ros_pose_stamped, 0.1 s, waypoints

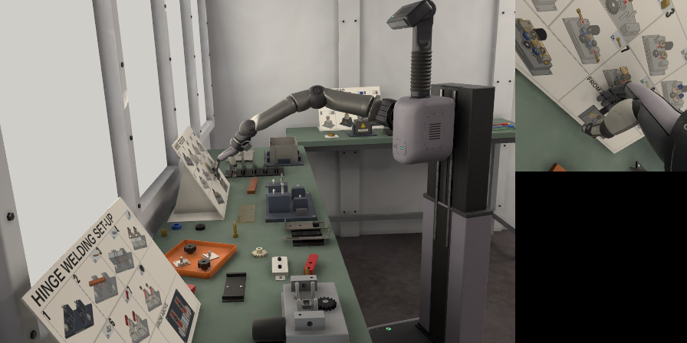R 677 -318 935, -1 0 -100, 97 -26 -1, 47, tips 13 9 105, 18 69 106, 3 68 105, -10 70 102. Base. Camera 953 1425 1403, -22 -94 -25, -97 24 -5
pose: {position: {x: 0.6769, y: -0.3178, z: 0.9351}, orientation: {x: -0.793, y: -0.609, z: 0.004, w: 0.001}}
gripper: {position: 0.0466}
thumb: {thumb_x: 0.0127, thumb_y: 0.0094, thumb_z: 0.1045}
index: {index_x: 0.0176, index_y: 0.0691, index_z: 0.1058}
middle: {middle_x: 0.0034, middle_y: 0.0682, middle_z: 0.1053}
ring: {ring_x: -0.0104, ring_y: 0.0703, ring_z: 0.1023}
base: {forward: 0.0000, left: 0.0000, turn_left: 0.000}

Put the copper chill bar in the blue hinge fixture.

pose: {position: {x: 0.6816, y: -0.3174, z: 0.9148}, orientation: {x: -0.792, y: -0.610, z: 0.002, w: 0.000}}
thumb: {thumb_x: 0.0128, thumb_y: 0.0091, thumb_z: 0.1045}
index: {index_x: 0.0176, index_y: 0.0693, index_z: 0.1058}
middle: {middle_x: 0.0034, middle_y: 0.0694, middle_z: 0.1054}
ring: {ring_x: -0.0104, ring_y: 0.0701, ring_z: 0.1023}
base: {forward: 0.0000, left: -0.0008, turn_left: 0.000}
